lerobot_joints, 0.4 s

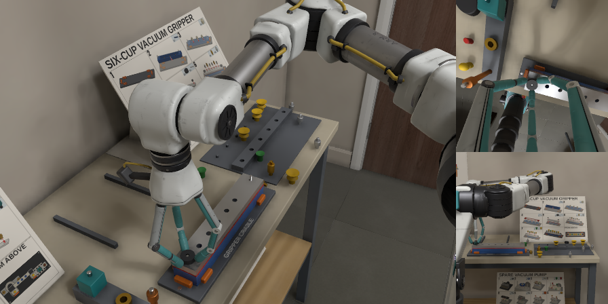R joints 105 33 -95 126 98 -85 -165, 465 -31 63, -5 0 -100, -23 -97 1, 25, tips 0 -19 199, 16 9 200, -16 9 199. Torso joints 256. Base. Camera 149 383 659, 39 -71 -59, -88 -47 -2
{"j1.pos": 105.2, "j2.pos": 33.4, "j3.pos": -95.2, "j4.pos": 126.3, "j5.pos": 97.8, "j6.pos": -85.3, "j7.pos": -164.5, "grip.pos": 14, "thumb_x.pos": 0.0, "thumb_y.pos": -18.9, "thumb_z.pos": 199.3, "index_x.pos": 16.2, "index_y.pos": 9.2, "index_z.pos": 199.8, "middle_x.pos": -16.2, "middle_y.pos": 9.3, "middle_z.pos": 199.3, "t1.pos": 255.7, "forward.pos": 0.0, "left.pos": 0.0, "turn_left.pos": 0.0}

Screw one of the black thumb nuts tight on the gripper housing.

{"j1.pos": 107.2, "j2.pos": 33.2, "j3.pos": -97.3, "j4.pos": 126.4, "j5.pos": 98.5, "j6.pos": -83.5, "j7.pos": -117.7, "grip.pos": 4, "thumb_x.pos": 0.0, "thumb_y.pos": -1.7, "thumb_z.pos": 193.6, "index_x.pos": -5.4, "index_y.pos": -3.1, "index_z.pos": 190.6, "middle_x.pos": 3.6, "middle_y.pos": -2.6, "middle_z.pos": 191.6, "t1.pos": 256.0, "forward.pos": 0.0, "left.pos": 0.1, "turn_left.pos": 0.0}
